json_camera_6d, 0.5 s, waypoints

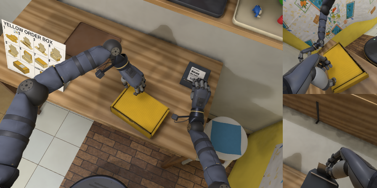R 256 -57 1028, 3 -69 73, 24 -70 -67, 2, tips 14 38 124, 21 55 126, 4 55 125, -13 56 121, -27 54 109. L -45 -22 954, -7 40 91, -82 -54 17, 34, tips 15 -23 124, 21 -72 125, 4 -71 125, -12 -72 122, -27 -75 109. Base. Camera 1812, 8 -40 -91
{"right": {"position": [0.256, -0.057, 1.028], "rotation": [-0.971, -0.190, -0.146, 0.238, -0.701, -0.673], "gripper": 0.002, "thumb": [0.014, 0.038, 0.124], "index": [0.021, 0.055, 0.126], "middle": [0.004, 0.055, 0.125], "ring": [-0.013, 0.056, 0.121], "little": [-0.027, 0.054, 0.109]}, "left": {"position": [-0.045, -0.022, 0.954], "rotation": [-0.562, 0.739, -0.371, -0.824, -0.540, 0.171], "gripper": 0.034, "thumb": [0.015, -0.023, 0.124], "index": [0.021, -0.072, 0.125], "middle": [0.004, -0.071, 0.125], "ring": [-0.012, -0.072, 0.122], "little": [-0.027, -0.075, 0.109]}, "base": [0.000, 0.000, 0.000]}

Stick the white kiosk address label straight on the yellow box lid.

{"right": {"position": [0.254, -0.050, 1.038], "rotation": [-0.967, -0.202, -0.156, 0.254, -0.709, -0.657], "gripper": 0.004, "thumb": [0.015, 0.038, 0.125], "index": [0.021, 0.056, 0.126], "middle": [0.004, 0.056, 0.125], "ring": [-0.013, 0.056, 0.121], "little": [-0.027, 0.058, 0.109]}, "left": {"position": [-0.045, -0.022, 0.954], "rotation": [-0.562, 0.739, -0.371, -0.824, -0.540, 0.171], "gripper": 0.034, "thumb": [0.015, -0.022, 0.124], "index": [0.021, -0.071, 0.125], "middle": [0.004, -0.071, 0.125], "ring": [-0.013, -0.072, 0.122], "little": [-0.027, -0.074, 0.109]}, "base": [0.000, 0.000, 0.000]}
